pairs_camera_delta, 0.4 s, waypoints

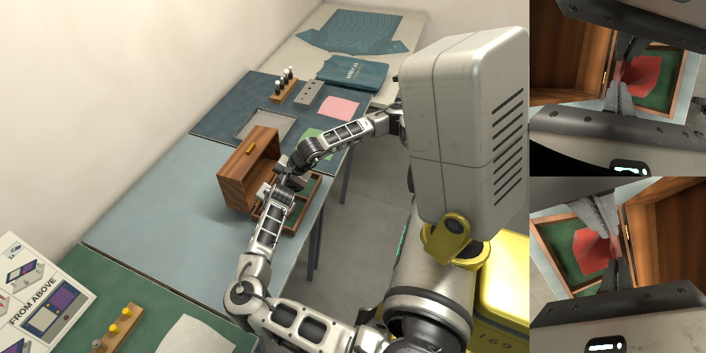R 45 40 1068, -41 56 72, -82 -57 -2, 5. L 19 79 1031, -11 12 99, 82 57 2, 3. Base. Camera 910, -6 -68 -73

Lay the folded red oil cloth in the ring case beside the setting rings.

R: position x=+9 y=+8 z=+8 rotation rx=+0.4 ry=-0.5 rz=+0.4 grip=+2 | L: position x=+8 y=+9 z=+9 rotation rx=+0.4 ry=-0.4 rz=+0.4 grip=-3
